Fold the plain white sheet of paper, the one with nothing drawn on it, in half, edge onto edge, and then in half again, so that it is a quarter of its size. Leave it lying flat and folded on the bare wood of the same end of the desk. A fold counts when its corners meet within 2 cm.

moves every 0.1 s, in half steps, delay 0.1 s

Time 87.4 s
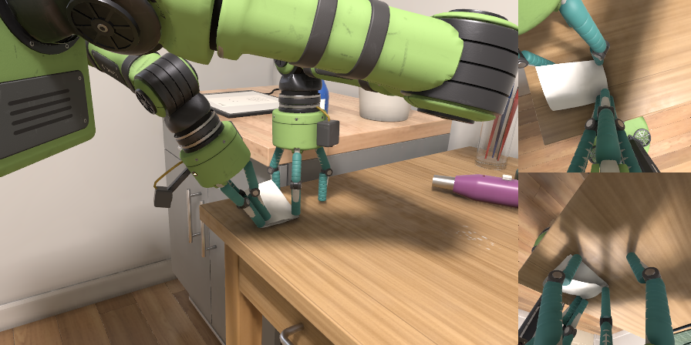C519 R518568408502600494594500535072e547509348 L502568391552585513561473426002e419502426

R501498494498502501500
hold
hold
R502500499499500498500
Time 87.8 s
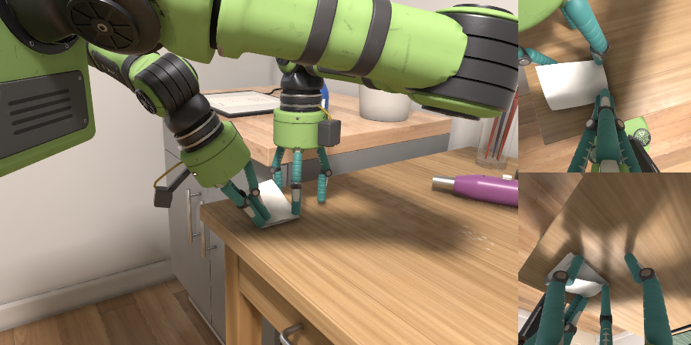C519 R518568407502600495594500533069e548509347 L502568391552585513561473426002e419502426

R500500500499500498496
hold
hold
hold
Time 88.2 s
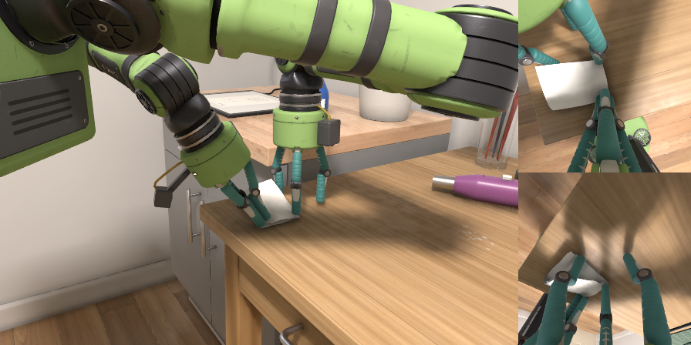C519 R518568407502600494594500533065e547509347 L502568391552585513561473426002e419502426

R498502501497494500500
R498502501496488498500
R496504501493486497500
R498504501490488497500
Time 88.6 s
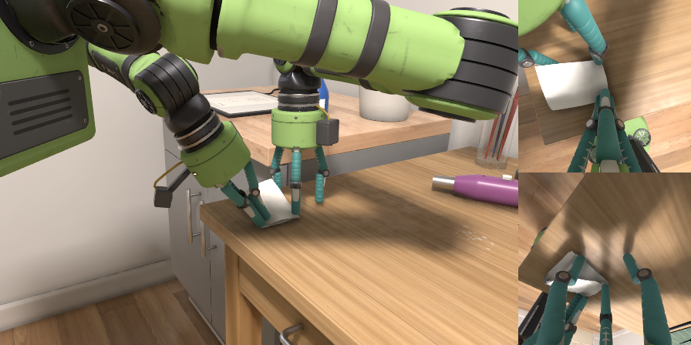C519 R518568407503600493593500536065e547509348 L502568391552585513561473426002e419502426

R498506501
R501506504497496500504
R501506504501498502500
R501506504504498502505
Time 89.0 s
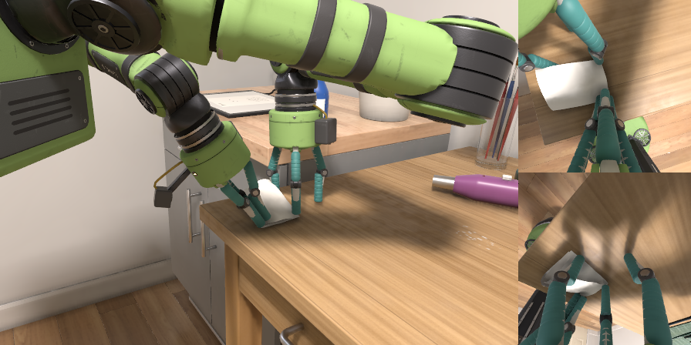C519 R517568407504599490592500540068e547511351 L502568391552585513561473426002e419502426

R501506504504500502500
hold
hold
hold
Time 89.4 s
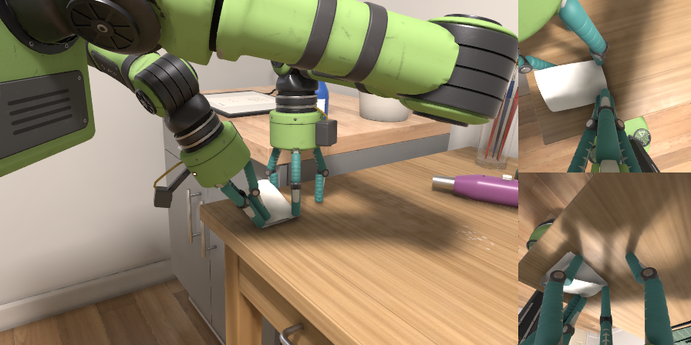C519 R517569407503600492591500541072e547511350 L502568391552584513561474426002e419502426

hold
R502504503506500501500
R502506503510500503500
R502506503511500505500
R503508505511500505503
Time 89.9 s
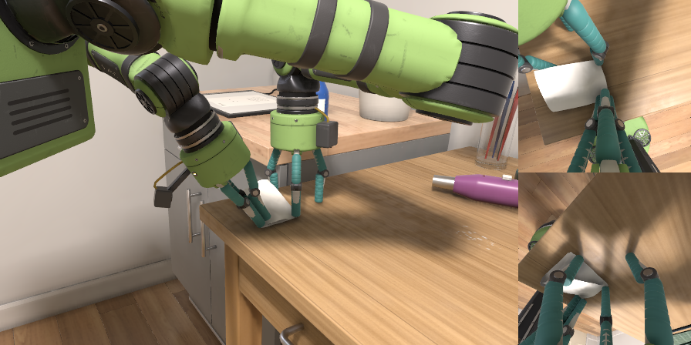C519 R517569408502600495591500541072e547510348 L502568391552584513561473426002e419502426

R503508505e505482487
R503508505507500503504
R502508503
hold
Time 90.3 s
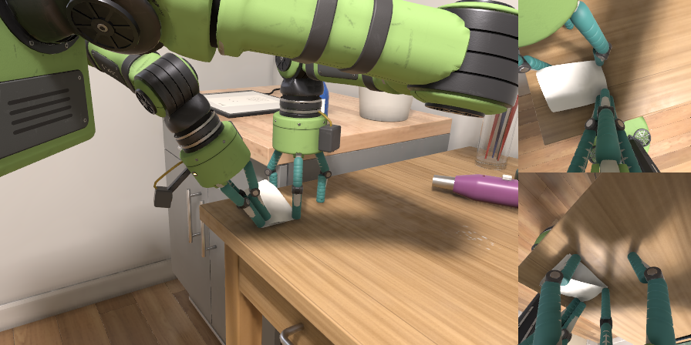C519 R518570408500600499591500541078e548507346 L502568391552584513561473426002e419502426

hold
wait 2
R503502500506504501500
R504500502510508503500
R507500500511516502500
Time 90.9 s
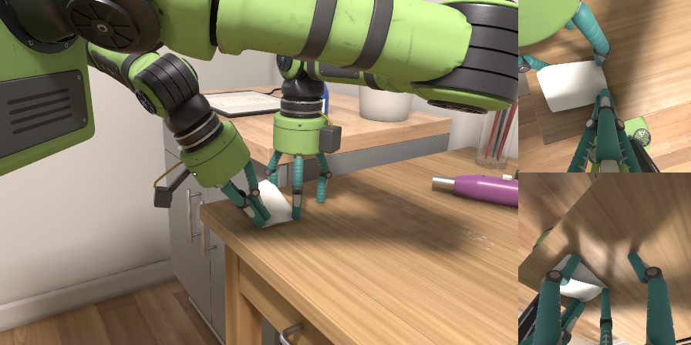C519 R518570408500600500592500540078e548506345 L502568391552584513561473426002e419502426

R510500500510520503500
R508502501507518503500
hold
R504504502503506500500
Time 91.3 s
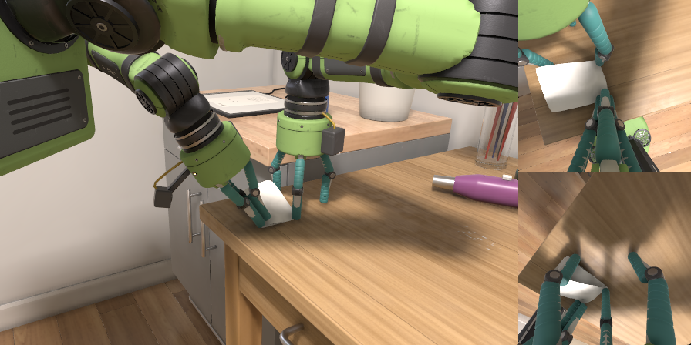C519 R519569408498600504594500533078e548505343 L502568391552584513561473426002e419502426

hold
hold
hold
L500496500498496501500
L500486503498492501500
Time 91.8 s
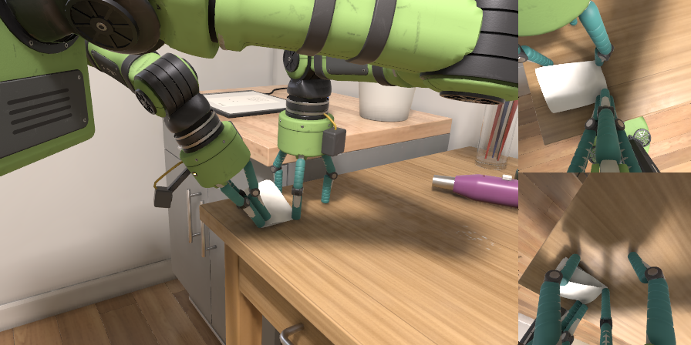C519 R519569408498600505595500531078e548504342 L502568391552584513561473426002e419502426

L498480511498480501500
L496478522500470500500
L490486531500462500500
L490496534500462500500
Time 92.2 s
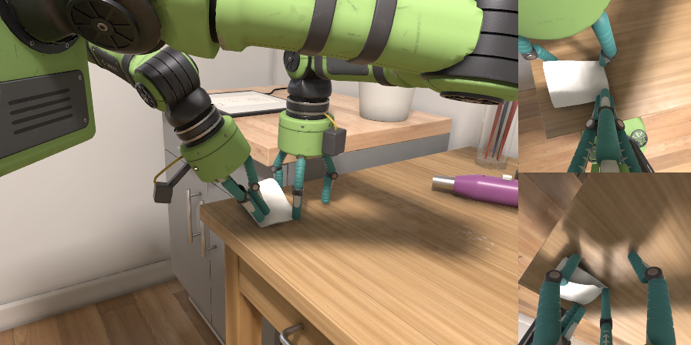C519 R519569408498600505595500530078e548504342 L502566392550585516567473431002e419501425

L490506527500470500500
L492514516
L493518505
L494518499
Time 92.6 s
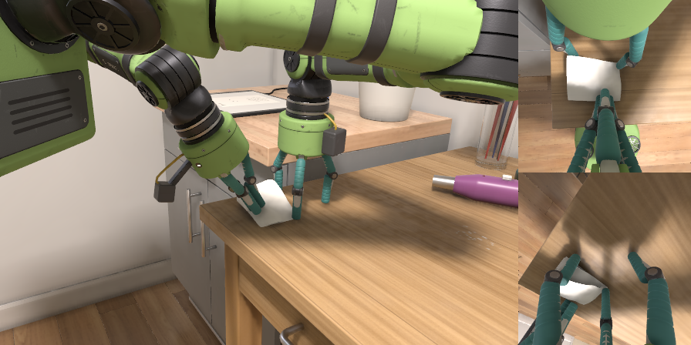C519 R519569408498600505595500530078e548504342 L500566397547585524578473443002e420501425

L496516498
L496516498
hold
hold
